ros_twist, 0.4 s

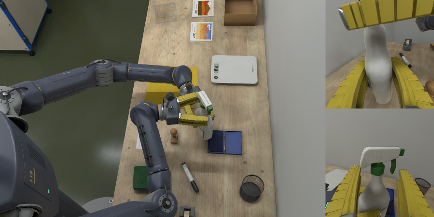R 713 61 1081, 96 -26 -6, -27 -96 -1, 90. L 711 68 962, 3 -99 -14, -100 -3 0, 54. Camera 440 -516 2154, 10 51 -85, 93 -35 -10

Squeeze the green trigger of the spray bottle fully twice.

right_twist: {linear: {x: 0.017, y: 0.000, z: 0.002}, angular: {x: -0.04, y: -0.14, z: 0.62}}
right_gripper: {position: 0.081}
left_twist: {linear: {x: 0.000, y: 0.000, z: 0.000}, angular: {x: 0.00, y: 0.00, z: 0.00}}
left_gripper: {position: 0.044}
